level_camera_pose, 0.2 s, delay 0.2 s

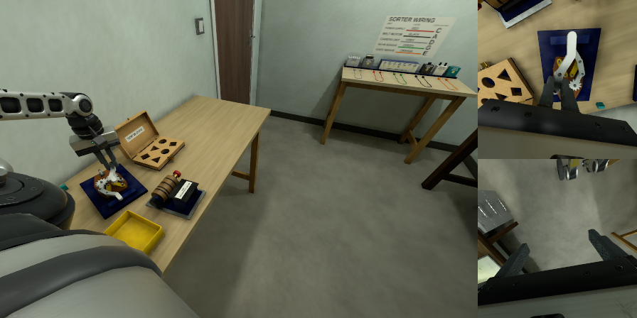R 392 72 -35, 0 100 0, -82 0 57, 110. L -426 420 447, 0 100 -1, -82 0 -57, 13. Base. Head 34 42. Camera 539, 0 66 75, 100 0 0
R598518241500600500418500557110 L393605362500600499418500443013 B500500500 E500500

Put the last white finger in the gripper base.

L394619362500600500418500443000 E500499
